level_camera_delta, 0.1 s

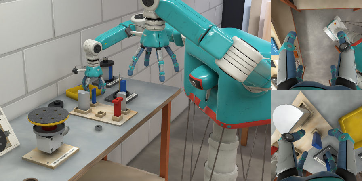R -194 711 1846, 0 100 0, 46 0 89, 81, tips 0 -47 123, 47 0 123, 0 47 123, -47 0 123. L 59 382 1165, 0 100 0, -28 0 96, 126, tips 0 73 123, 73 0 123, 0 -73 123, -73 0 123. Base. Camera 801, 0 36 93, 100 -1 0

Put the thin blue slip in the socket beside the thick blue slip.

R500500500500500500480t500518500i511500500m500487500r489500500 L500500500 B500500500
